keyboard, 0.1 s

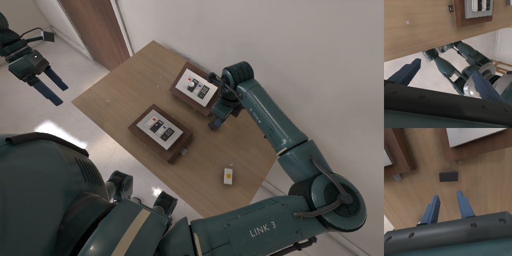R 117 541 301, 0 100 0, 62 0 78, 36. L -394 458 338, 38 87 -32, 39 -47 -80, 110. Base. Camera 647, 2 90 44, 100 -2 0

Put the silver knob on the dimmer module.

R> d21 f3 s1
